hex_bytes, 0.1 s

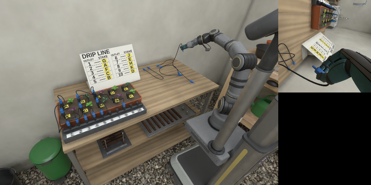R 330 431 1064, -41 58 70, -87 -3 -48, 8, tips 13 29 105, 17 50 105, 4 50 105. Base. Camera 1544, 0 63 78, 100 0 0

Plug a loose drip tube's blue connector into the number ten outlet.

7877EA7EC7FB78B807FFF800800800800800800800800800800800800
